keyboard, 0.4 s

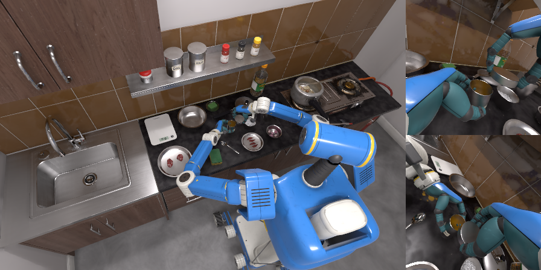R 262 1143 868, 0 100 0, -78 0 63, 53, tips 15 14 124, 21 81 126, 4 82 125. L 215 1218 856, 83 51 24, 28 0 -96, 46, tips 15 -18 124, 20 -80 126, 3 -79 126. Base. Camera 2105, 3 84 55, 100 -3 0

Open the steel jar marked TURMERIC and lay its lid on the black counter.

R> a20 f3 s1 e4 x15 L> a65 r30 s26 q8 x15
